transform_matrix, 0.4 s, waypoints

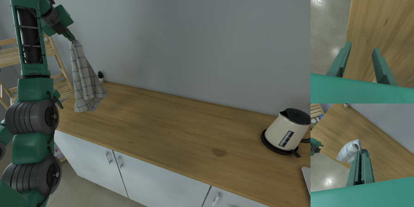R 611 31 1438, 60 14 -79, 64 -68 36, 2. L 545 290 991, 10 0 -100, 100 0 10, 48. Base. Camera 69 -570 1655, 72 29 -63, 36 -93 -3
right matrix: 0.483 0.636 0.602 0.611 0.717 -0.682 0.145 0.031 0.503 0.362 -0.785 1.438; gripper: 0.002
left matrix: -0.001 0.995 0.098 0.545 1.000 0.000 0.004 0.290 0.004 0.098 -0.995 0.991; gripper: 0.048
base: 0.000 0.000 0.000

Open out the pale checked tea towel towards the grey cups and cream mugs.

right matrix: 0.754 0.218 0.620 0.606 0.233 -0.971 0.058 0.015 0.614 0.101 -0.783 1.439; gripper: 0.000
